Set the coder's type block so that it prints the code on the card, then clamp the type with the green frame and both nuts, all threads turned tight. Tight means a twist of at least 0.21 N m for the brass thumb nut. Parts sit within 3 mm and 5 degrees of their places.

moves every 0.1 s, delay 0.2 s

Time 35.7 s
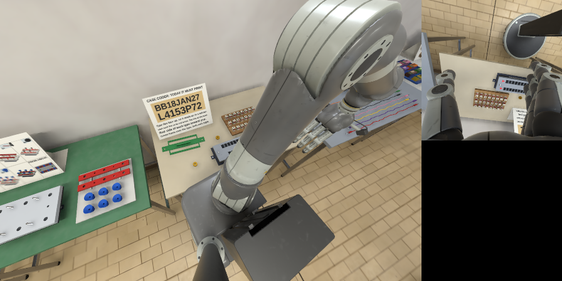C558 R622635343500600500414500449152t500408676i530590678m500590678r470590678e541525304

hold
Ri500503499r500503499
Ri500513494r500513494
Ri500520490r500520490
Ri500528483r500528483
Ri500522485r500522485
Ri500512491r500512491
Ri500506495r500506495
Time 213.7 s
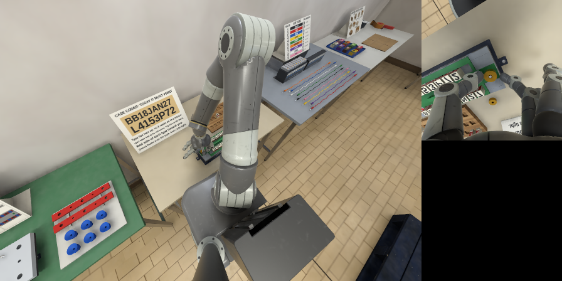C558 R488700357500600500404500472035t500470676i530612667m500528678r470612667e521540339

R500500500500449500500i500505496
R500500500500450500500i500503498r500502498
R500500500500451500500e515506505
R501500500500451500500r500501499
R501500500500451500500e517508506
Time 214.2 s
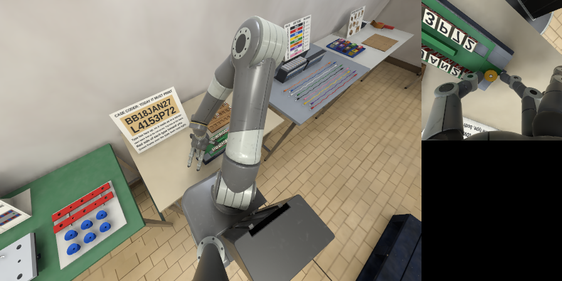C558 R488700357500600500473500404035t500470676i530625657m500528678r470623658e530542342

R500500500500453500500
R500500500500469500500i500500499
R500500500500489500500
Ri500501499
Ri500503497
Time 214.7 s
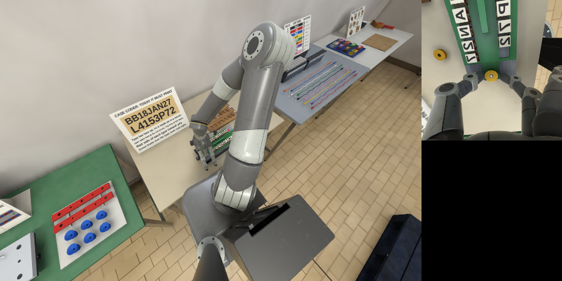C558 R488700357500600500548500412035t500470676i530623659m500528678r470624657e537546345

Rt500502500m500497500
R500500500500501500500t500505500m500495500
R500500500500503500500m500495500
R500500500500504500500t500505500m500495500
R500500500500503500500t500503499m500494498r500499501
R500500500500504500500t500510496i500500499m500484494r500495504
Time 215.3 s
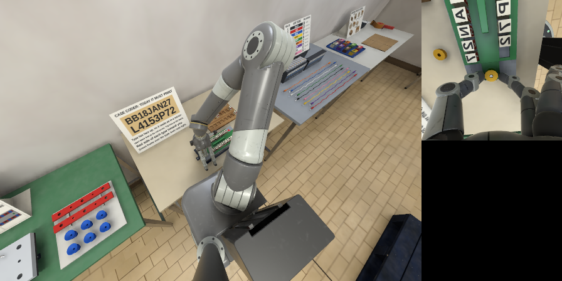C558 R488700357500600500545500411028t500473676i530620661m500524678r470624657e537546345

R500500499500507500500t500515494i500496503m500476490r500493506
R500500499500522500500i500494505m500478491r500492506e487493495
R500499500500539500500t500516495i500495504m500477491r500492506
R500499500500547499500t500517494i500496503m500476490r500492506
R501499500500550500500t500518493m500473488r500492505
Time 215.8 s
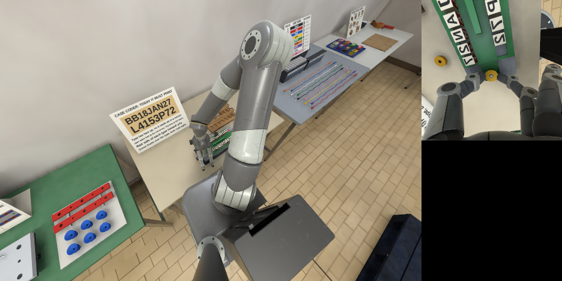C558 R488700357500600500527500404024t500475675i530613666m500522677r470618662e534544344

R500499499500551500500t500519493i500497502m500472488r500492505
R500499499500551500500r500492505
R500500499500551500500m500473488r500492505
R500500498499553500500t500518493i500499500m500474489r500492504
R500499498499555500500i500498501m500475489r500491504
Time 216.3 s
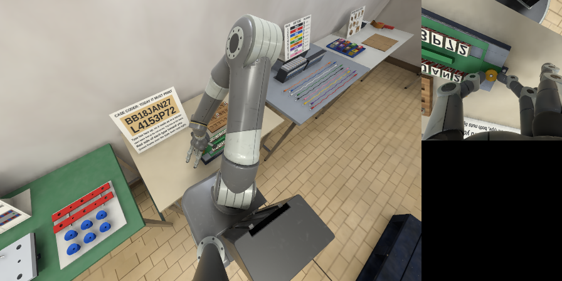C558 R488700357500600500437500423023t500475675i530608670m500521677r470606670e525541340

R500499498500556500500i500497502
R500500498500556500500i500495503m500475490r500496502
R499500498500556500500
R499499498500556500500t500517494i500499501
R499499498500555501500i500499500
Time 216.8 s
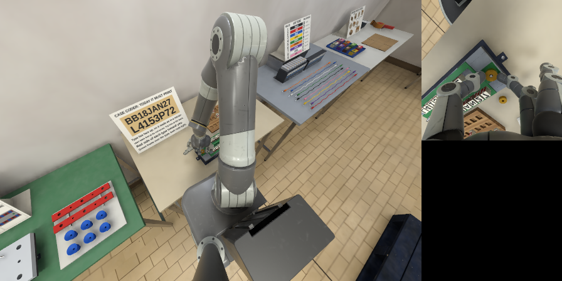C558 R488700358500600500400500508023t500475675i530606671m500521677r470596675e515538337

R498500498500555501500
R498500498500556500500i500501499m500476490
R498499499500550500500t500516494i500498501e490499496
R497499499500529500500i500496502m500477490
Ri500496502
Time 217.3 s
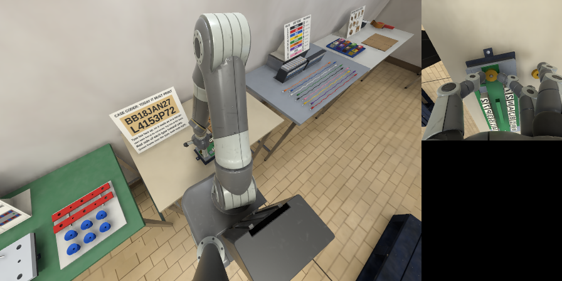C558 R489700357500600500472500596023t500475675i530602673m500521678r470595676e506537333

R497500499500500501500
Rt500515495i500498501
hold
R500500500500500500500
hold
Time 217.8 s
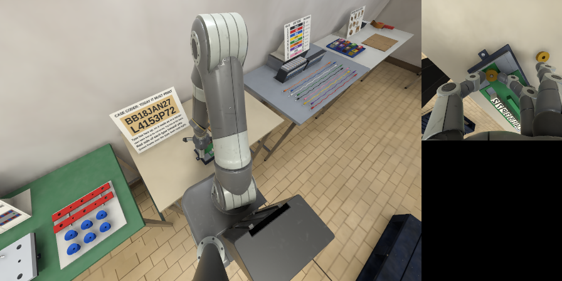C558 R489700357500600500497500600023t500475675i530599675m500522678r470595676e506537333

hold
hold
R500500500500500500500
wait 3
R498500500500494500500t500514495i500499500m500479491
R496499500500487500500t500506498m500490497
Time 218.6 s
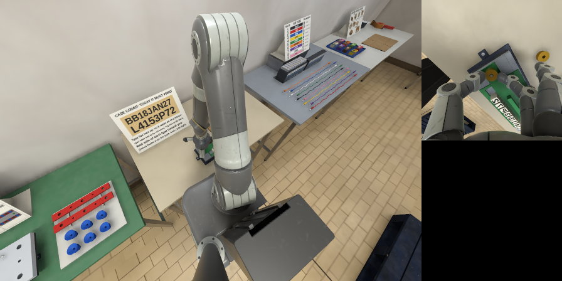C558 R489700357500600500498500600023t500475675i530598675m500521677r470595676e506537333

R496499499500473500500t500499500i500501500m500500501
R497500499500459500500t500498500i500501500m500501500
R499500500500453500500t500497500m500503500
R500500500500452501500t500496500m500503499
R500500500500453501500
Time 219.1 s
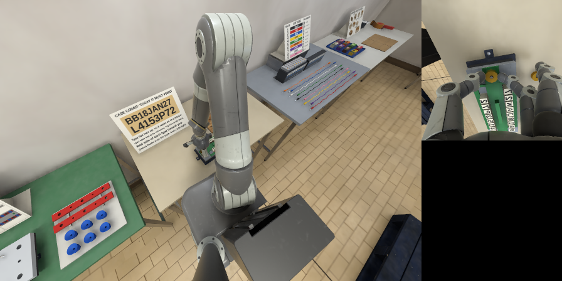C558 R488700357500600500450500587026t500474675i530598675m500523678r470595676e509537334

R500500500500453500500t500498500
R500500499500453500500i500507496m500502500r500509496
R500500499500456500500i500515491r500519490
R500500500500473500500i500516490r500520488
Ri500515490m500501500r500516489
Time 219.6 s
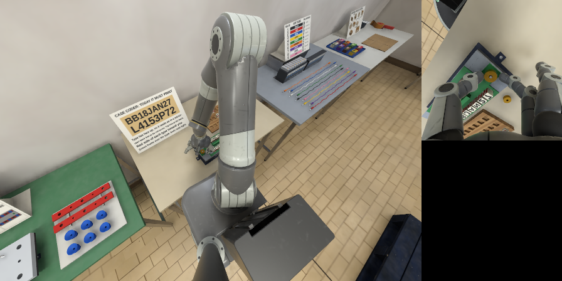C558 R488700357500600500402500521032t500470675i530599675m500526677r470596675e516538337

Ri500512490r500513490
Ri500509492r500509493
Rt500503500i500506495m500497500r500506495
R500500500500502500500t500504500m500496500
R500500500500503500500
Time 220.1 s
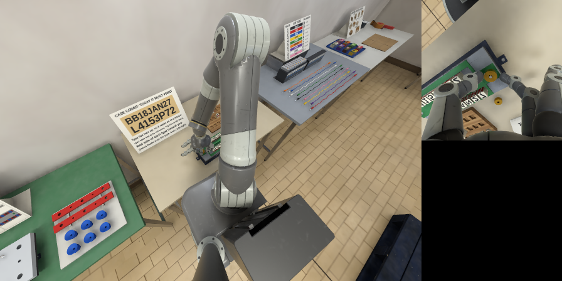C558 R488700357500600500400500497034t500470675i530619662m500527678r470622659e518539338

R500500500500503500500t500499500m500496500
R500500500500503500500t500501500m500501500
R500500500500505500500t500506498i500500499m500492497r500498502
R500500500500509500500t500516495i500497503m500478492r500493506
R500500500500524500500t500524490i500494505m500466484
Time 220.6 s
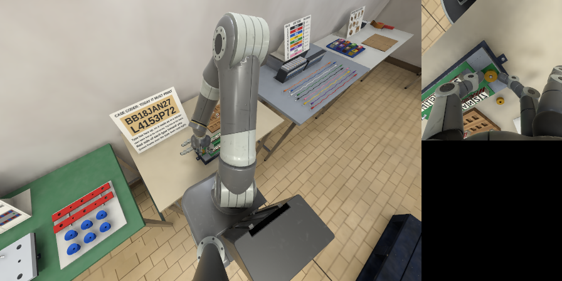C558 R488700357500600500400500503029t500472676i530623658m500523678r470624657e518539338

R500500500500540500500t500524490i500493506m500466483r500492506
R500500500500546500500t500524491i500492506m500467484r500492506
R501502500500547500500t500519494i500493505m500476490r500492506e488500497
R502504499499547500500t500511497i500495503r500492505
R502504499500547500500t500508497i500499501m500481492r500492505
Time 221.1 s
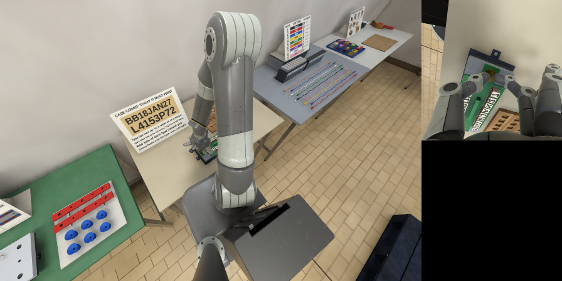C558 R488699358500600500421500561007t500484672i530612668m500514674r470614666e513537336

R501504498500547500500t500505498i500501499m500485494r500492505
R501504498500545500500t500502499m500490496r500492505
R501505498500528500500t500501500m500492497r500492504
R501506498499510500500t500500501m500494498r500495502
Rt500499501r500497501
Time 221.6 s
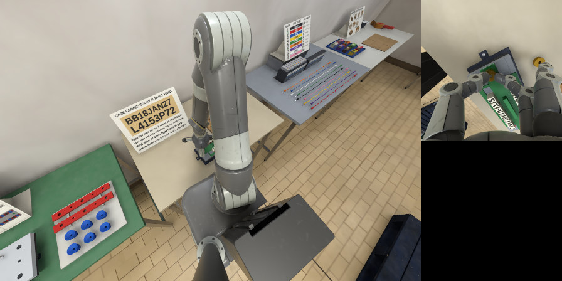C558 R488699358500600501493499600009t500483672i530604673m500515675r470602673e507536332

Ri500505497r500496501
R501505498500500499500r500497501
R501503498500496499500t500497502i500509494m500498500r500506497
R501501498500488500500t500491503i500508495m500506502r500517491
R501501498500469500500t500487504i500512491m500512503r500523487
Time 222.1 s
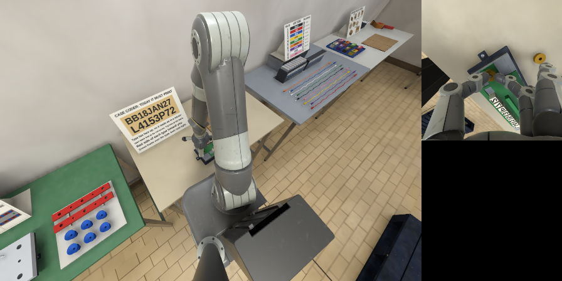C558 R488699358500600500496500600009t500483672i530606671m500515675r470595676e507536332

R501502498500450500500t500486503i500510492m500513502
R500502499499443500500t500489502i500508494r500514489
R500502500500443500500t500496501i500508493r500506495
R500502500500443500500t500499500m500501500
R500502499500443500500t500501500r500505496
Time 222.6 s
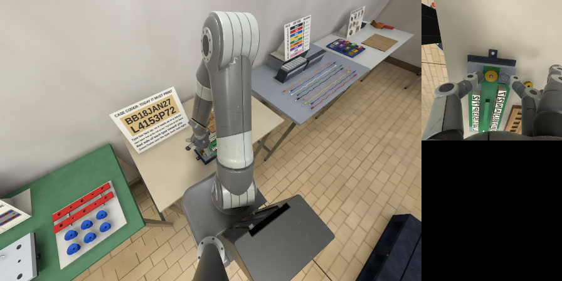C558 R488699357500600500426500567035t500469676i530620661m500528678r470620662e512537334

R500502500500444500500r500503497e519505509
R500501500500448500500
R501500500500468500500r500502498
Rr500504497
hold
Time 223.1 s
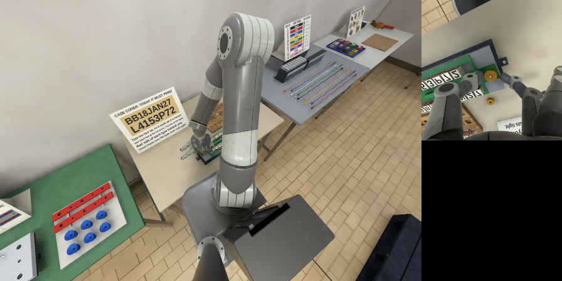C558 R488700357500600500403500476036t500469676i530625657m500528678r470622659e521539339

Rr500502498
Rt500505500m500497501
R500500500500502500500t500512500m500489501
R500500500500503500500m500489500
R499500500500503500500t500503499i500499501m500496498r500499501
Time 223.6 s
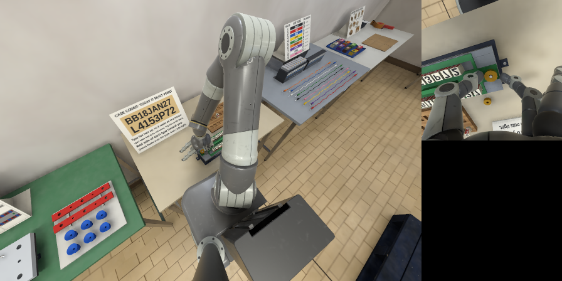C558 R488700357500600500405500468032t500472676i530625657m500527678r470625657e521540339

R499501499500503500500t500509495i500496504m500487493r500494505
R499501499500505500500t500519491i500493506m500473486r500493506
R499500500500510500500t500524489i500492507m500467484r500493506
R499500500500528500500i500491507m500469485r500492506
R499500500500548500500t500526489i500493505m500467484r500492506
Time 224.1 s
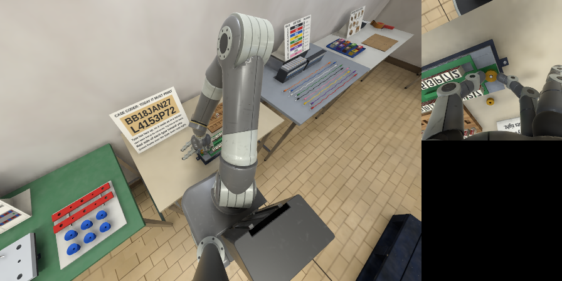C558 R488700357500600500403500475023t500475676i530621660m500521677r470621660e521539339

R499501501500556500500t500525490i500494504r500492506
R500503502500558500500t500517494i500495503m500475489r500492505
R502504501500558500500i500495503r500492505
R502505499500558500500t500514494i500495503m500475488
R501506498500559500500t500515494i500495503m500474487r500494503
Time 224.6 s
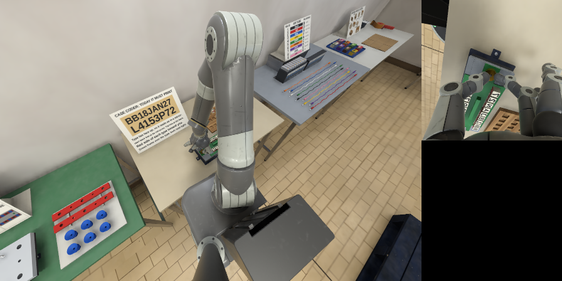C558 R488699358500600500423500563008t500483673i530608670m500515675r470608670e513537335

R501506498500555501500t500515493i500495503m500472486
R501505499500534500500i500496502r500495502
R501506498500512500500t500515493i500497502m500471485r500495502
R500506498i500497501r500495502
hold
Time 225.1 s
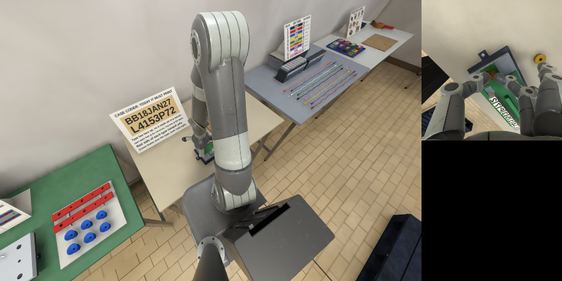C558 R488699358500600500495500600008t500484672i530602674m500516675r470599674e506536332

Ri500499500m500472485
R500503498t500507497i500507496m500482491r500507497
R501500498t500492501i500516490m500502499r500517491
R501496498t500482503i500519488m500516502r500524485
R500491499t500479504i500517488m500519503r500520486
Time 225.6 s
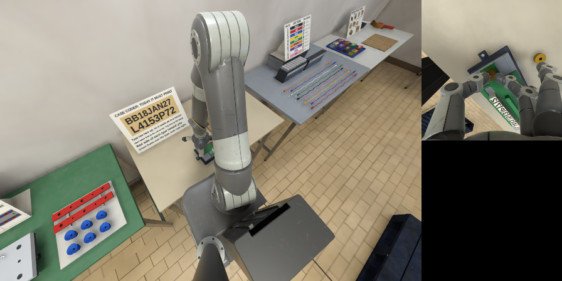C558 R488699358500600500496500600008t500484672i530603673m500516675r470599674e506536331

R498486508500498500500t500485503i500512490m500517503r500514489e511494494
R495486518500493500500t500493501i500506495m500507501e514497499
R492490529500481500500i500505496
R490495537499468500500
R489499540499460500500i500502498
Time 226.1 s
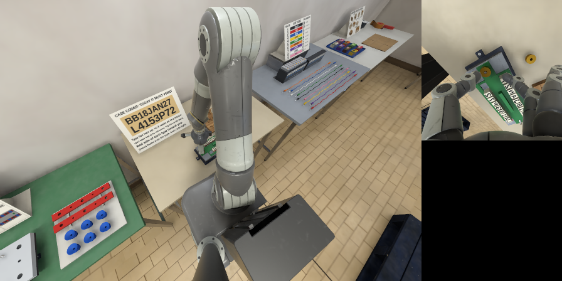C558 R487693363500600500487499599046t500465676i530622660m500534678r470624658e510534329

R489502540500455500500
R489507539501453500500
R489513536501452500500
R492523527500453500500
R495530518500456501500
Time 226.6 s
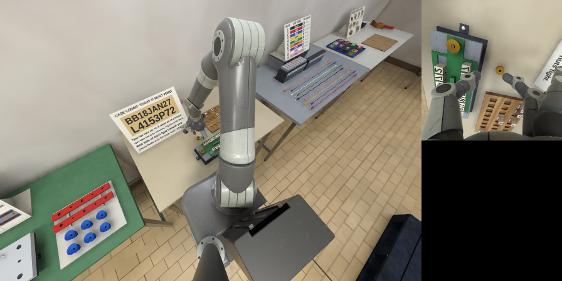C558 R480694385500600500418500557046t500464676i530625657m500534678r470625657e517542342

R498528508501462501500
R499522501501469500500
R500513499501482500500
R500506500
hold
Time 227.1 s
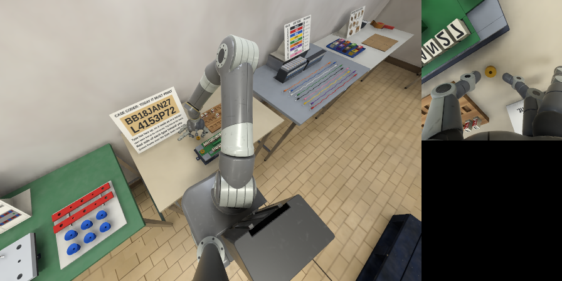C558 R478708391500600499401500488046t500464676i530625657m500534678r470625657e521556356

hold
hold
R501506499
R502511499
R501510500
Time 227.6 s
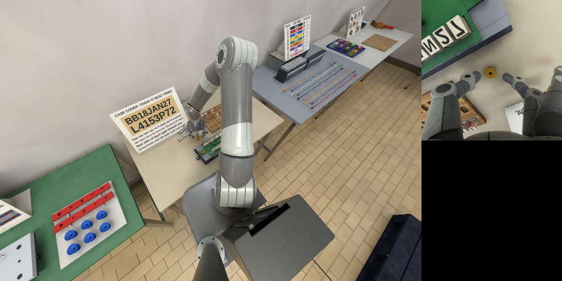C558 R478709391500600500401500487046t500464676i530625657m500534678r470625657e520557357

R500506500
R500503499
hold
hold
Rt500508500m500492500
Rt500512500m500489500
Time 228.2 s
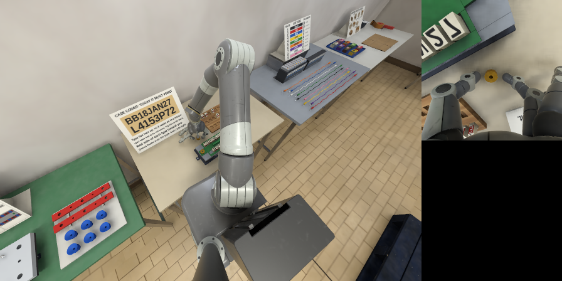C558 R479713391500600500401500487046t500464676i530625657m500534678r470625657e519559359

Rm500489500
R500502500t500501500m500498500
R500501500t500504499i500497503m500494498r500497503
R499499500t500507498i500493506m500490497r500493506
R500495500t500508498i500493506m500489497
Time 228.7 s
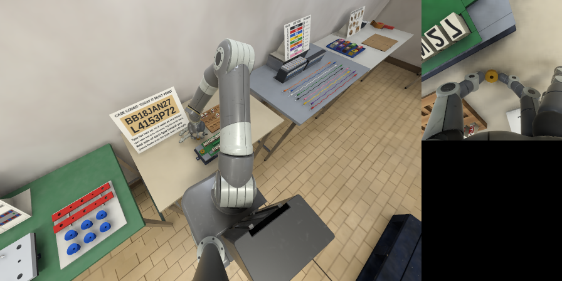C558 R479713391500600500401500487028t500473676i530625657m500524678r470625657e519559359

R500490500i500492506r500492506
R500483500t500507498i500492506m500491497r500492506
R500474500i500492506m500490497r500492506
R504465501500501500500t500507498i500492505r500492505e516480483
R512460502500504500500i500492505r500492505
